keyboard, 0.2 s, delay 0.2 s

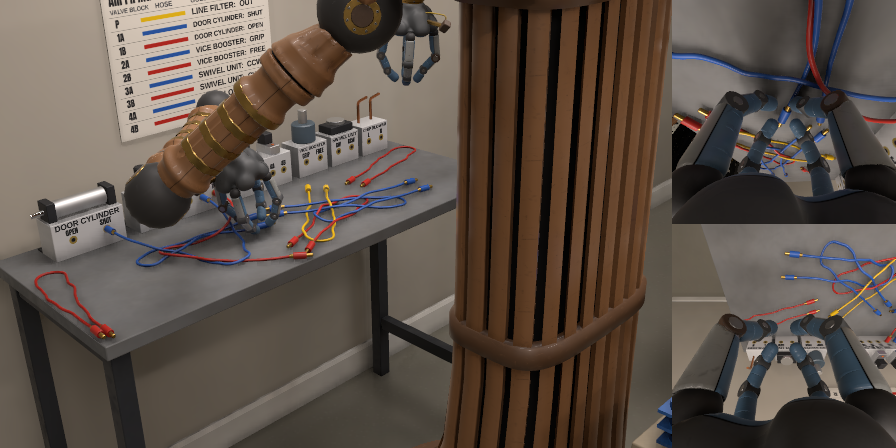R 151 492 2032, -8 99 8, -100 -8 4, 33, tips 0 -26 178, 26 0 179, 0 26 179, -26 0 179. L -210 740 1746, 22 96 15, -96 18 22, 32, tips 0 25 179, 26 0 179, 0 -26 179, -27 0 179. Base. Camera 766, -2 40 92, 100 4 0

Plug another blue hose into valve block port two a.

L> d1 f1 k2 j3
